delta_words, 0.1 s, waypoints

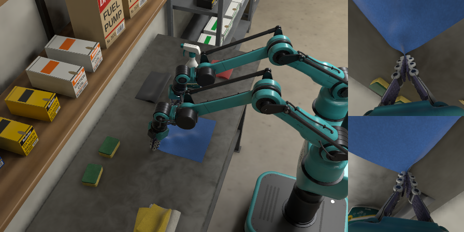R -37 1364 1250, -19 98 7, -98 -19 -8, 2. L -122 1366 1031, -20 98 7, 68 19 -71, 2. Camera 1399, -2 75 66, 100 2 0

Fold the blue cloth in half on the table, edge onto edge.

R up 1 tipaway 0 close 1 L right 1 close 2
